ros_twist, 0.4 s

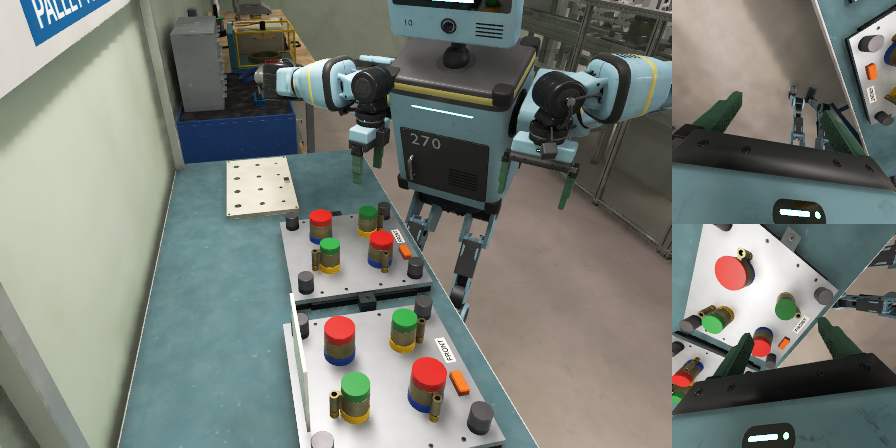R 406 -75 1096, 0 -1 -100, -100 -2 0, 90. L 373 294 1127, 0 0 -100, 0 -100 0, 110. Base. Camera 1273 402 1589, -70 -46 -55, -55 84 0

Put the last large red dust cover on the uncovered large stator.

right_twist: {linear: {x: -0.060, y: 0.062, z: 0.001}, angular: {x: 0.00, y: 0.00, z: 0.00}}
right_gripper: {position: 0.090}
left_twist: {linear: {x: 0.000, y: 0.000, z: 0.000}, angular: {x: 0.00, y: 0.00, z: 0.00}}
left_gripper: {position: 0.110}
cmd_vel: {linear: {x: 0.000, y: 0.000}, angular: {z: 0.000}}
